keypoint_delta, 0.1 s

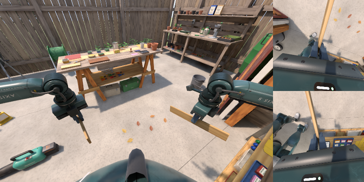R 277 395 262, 0 100 1, 76 -1 65, 7. L -271 397 263, 0 100 0, 77 0 64, 7. Base. Head 0 40. Camera 586, 0 64 77, 100 0 0

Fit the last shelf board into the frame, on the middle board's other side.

R500500500506500504495500495 L500500500495500495506500504 B552502442
